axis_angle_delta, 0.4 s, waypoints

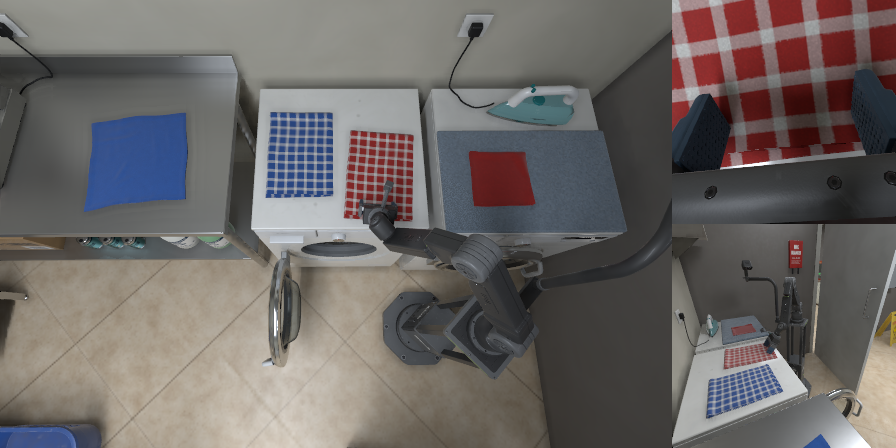R 499 -63 875, 39 -46 -80, -76 -65 0, 94. Camera 339 299 1957, 19 -20 -96, -71 -70 0

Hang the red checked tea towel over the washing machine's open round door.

position: 0.0 0.0 -0.4; rotation: 0.54 0.83 -0.15 0.2; gripper: 8.1
